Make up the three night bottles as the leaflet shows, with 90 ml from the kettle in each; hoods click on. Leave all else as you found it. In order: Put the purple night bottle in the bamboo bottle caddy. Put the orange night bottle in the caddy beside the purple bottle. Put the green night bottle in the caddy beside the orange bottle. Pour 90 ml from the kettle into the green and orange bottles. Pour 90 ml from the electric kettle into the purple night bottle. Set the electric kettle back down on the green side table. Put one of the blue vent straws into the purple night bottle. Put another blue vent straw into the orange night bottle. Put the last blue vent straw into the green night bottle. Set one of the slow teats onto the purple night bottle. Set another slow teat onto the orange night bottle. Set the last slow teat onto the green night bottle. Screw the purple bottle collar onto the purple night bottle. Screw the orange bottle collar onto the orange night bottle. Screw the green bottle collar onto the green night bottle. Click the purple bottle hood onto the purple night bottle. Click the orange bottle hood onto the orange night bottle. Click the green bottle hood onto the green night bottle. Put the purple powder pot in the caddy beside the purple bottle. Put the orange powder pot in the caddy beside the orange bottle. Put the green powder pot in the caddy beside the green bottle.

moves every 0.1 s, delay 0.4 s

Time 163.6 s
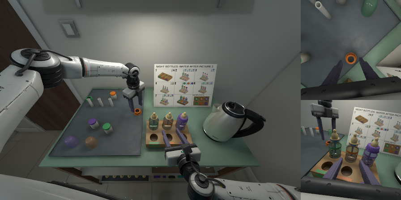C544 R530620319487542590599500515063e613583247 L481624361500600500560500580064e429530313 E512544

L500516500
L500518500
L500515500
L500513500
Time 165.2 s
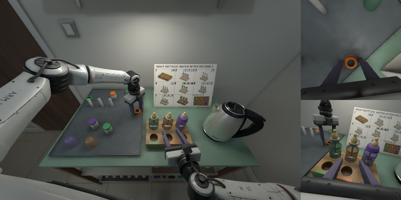C544 R530620319487542590599500515063e613583247 L481634361500600500560500580064e431536314 E512544

hold
hold
hold
hold
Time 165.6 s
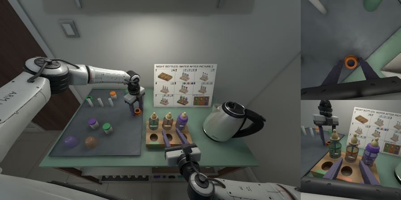C544 R530620319487542590599500515063e613583247 L481634361500600500560500580064e431536314 E512544

hold
hold
hold
hold
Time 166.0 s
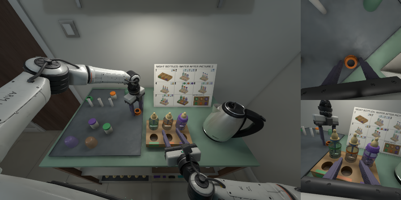C544 R530620319487542590599500515063e613583247 L481634361500600500560500580064e431536314 E512544

L500500500500500500479
hold
hold
hold
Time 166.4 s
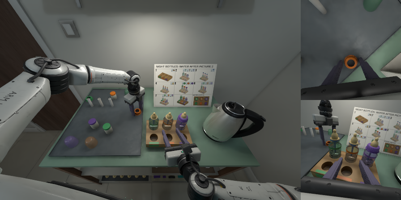C544 R530620319487542590599500515063e613583247 L481634361500600500560500580064e431536314 E512544

hold
hold
hold
L500500500500500500496
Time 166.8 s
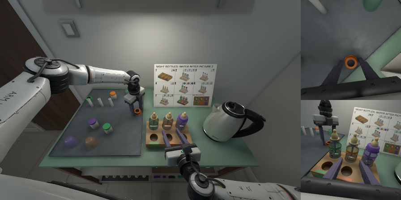C544 R530620319487542590599500515063e613583247 L481634361500600500560500580064e431536314 E512544

R500500502 L501496500
R499500507 L502483499
R498500513 L504472498
R497500517 L511466494
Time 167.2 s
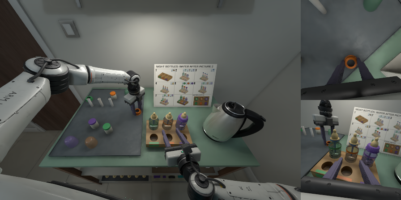C544 R530620319487542590599500515063e613583247 L481634361500600500560500580046e431536314 E512544

R497500519 L520465491500499500500
R498500519 L527464489
R498500518 L530464487499499500500
R497500514 L532465485499498500500
